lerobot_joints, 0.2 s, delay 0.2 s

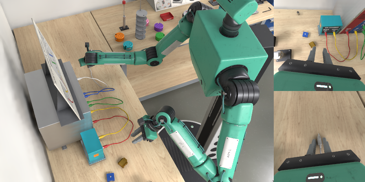R joints 27 11 -3 70 -28 -83 72, 684 -462 16, 20 -63 -75, -95 -30 -1, 25. L joints 9 35 -28 138 11 -95 43, 477 220 176, 62 1 -78, 1 -100 0, 25. Torso joints 779. Base. Camera 611 823 1327, -13 -60 -79, -99 17 4
{"right_j1.pos": 27.5, "right_j2.pos": 10.8, "right_j3.pos": -3.4, "right_j4.pos": 69.7, "right_j5.pos": -27.8, "right_j6.pos": -83.3, "right_j7.pos": 72.2, "right_grip.pos": 22, "left_j1.pos": 8.7, "left_j2.pos": 34.6, "left_j3.pos": -28.2, "left_j4.pos": 138.2, "left_j5.pos": 11.1, "left_j6.pos": -95.1, "left_j7.pos": 43.4, "left_grip.pos": 23, "t1.pos": 779.2, "forward.pos": 0.0, "left.pos": 0.0, "turn_left.pos": 0.0}

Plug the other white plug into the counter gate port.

{"right_j1.pos": 27.3, "right_j2.pos": 10.7, "right_j3.pos": -3.4, "right_j4.pos": 69.6, "right_j5.pos": -28.0, "right_j6.pos": -82.7, "right_j7.pos": 72.6, "right_grip.pos": 0, "left_j1.pos": 8.8, "left_j2.pos": 34.6, "left_j3.pos": -28.2, "left_j4.pos": 138.1, "left_j5.pos": 11.1, "left_j6.pos": -95.1, "left_j7.pos": 43.4, "left_grip.pos": 23, "t1.pos": 779.2, "forward.pos": 0.0, "left.pos": 0.0, "turn_left.pos": 0.0}
